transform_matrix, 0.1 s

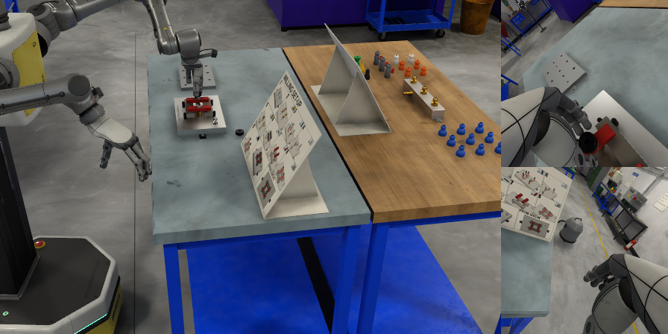R 502 -448 212, 0 1 -100, 94 -34 0, 104, tips 9 -10 133, 25 112 135, 6 113 135, -11 113 131. L 616 250 92, 1 -19 -98, 5 -98 19, 37, tips 14 -24 134, 26 -77 135, 7 -77 135, -11 -43 71. Base. Camera 843 -1717 1035, -1 84 -54, 100 2 0
right matrix: 0.341 0.940 -0.001 0.502 0.940 -0.341 0.005 -0.448 0.005 -0.002 -1.000 0.212; gripper: 0.104; thumb: 0.009 -0.010 0.133; index: 0.025 0.112 0.135; middle: 0.006 0.113 0.135; ring: -0.011 0.113 0.131
left matrix: 0.999 0.048 0.009 0.616 0.049 -0.980 -0.190 0.250 0.000 0.191 -0.982 0.092; gripper: 0.037; thumb: 0.014 -0.024 0.134; index: 0.026 -0.077 0.135; middle: 0.007 -0.077 0.135; ring: -0.011 -0.043 0.071
base: 0.000 0.000 0.000

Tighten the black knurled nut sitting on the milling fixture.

right matrix: 0.341 0.940 -0.002 0.502 0.940 -0.341 0.005 -0.448 0.004 -0.004 -1.000 0.212
left matrix: 0.999 0.047 0.009 0.616 0.048 -0.981 -0.190 0.250 -0.001 0.190 -0.982 0.092; gripper: 0.026; thumb: 0.015 -0.031 0.134; index: 0.026 -0.071 0.135; middle: 0.007 -0.069 0.135
